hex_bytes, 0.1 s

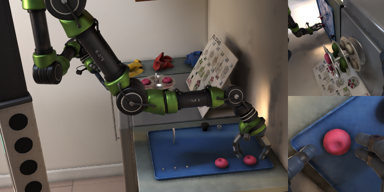R 327 811 1188, 0 100 0, -92 0 39, 55, tips 0 -37 145, 12 36 147, -12 35 146. L -240 718 1756, 57 35 -74, 9 87 48, 126, tips 0 75 145, 12 -74 147, -12 -74 147. Base. Camera 1704, -3 42 91, 100 7 0

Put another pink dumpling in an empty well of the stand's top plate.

80580381A8008008008EC800800800800800800800800800800800800800800800000800800800800800800800800800800800800
